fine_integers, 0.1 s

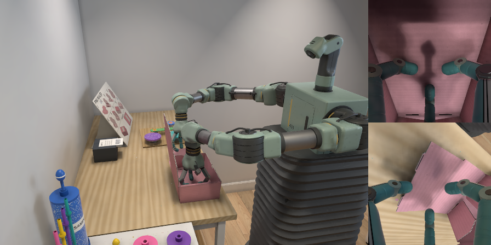R 535 -272 39, 0 25 -97, -1 97 25, 58, tips 0 -39 137, 31 18 136, -31 18 137. L 532 -26 2, 0 0 -100, 86 51 0, 41, tips 0 30 132, 26 -14 132, -24 -13 132. Base. Camera 726 923 677, -15 -91 -38, -99 17 -1
53466,-27164,3909,-118,31157,3906,5779,0,-3918,13742,3070,1783,13644,-3120,1797,13688,53240,-2563,198,-15607,-27248,9,4140,0,2973,13191,2550,-1429,13207,-2368,-1325,13211,0,0,0

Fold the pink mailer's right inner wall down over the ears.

53440,-25924,5663,-109,31126,4469,4288,0,-2918,13442,3093,1807,13654,-3126,1757,13616,53213,-2537,-305,-15506,-27303,-7,4415,0,2971,13295,2540,-1604,13443,-2632,-1435,13450,-6,3,-3
